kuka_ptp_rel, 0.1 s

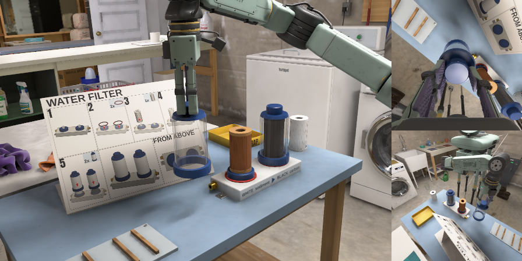R joints -6 118 -80 77 -64 105 -135, 576 411 1066, 0 -1 -100, 69 -72 1, 42. Torso joints 615. Camera -40 890 1264, 74 -59 -32, -64 -77 -5

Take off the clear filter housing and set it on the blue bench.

PTP_REL {A1 -0.55, A2 -1.12, A3 -1.56, A4 0.86, A5 -0.63, A6 -1.38, A7 1.67}
GRIP(33.0)
SET_torso({t1 1.6})
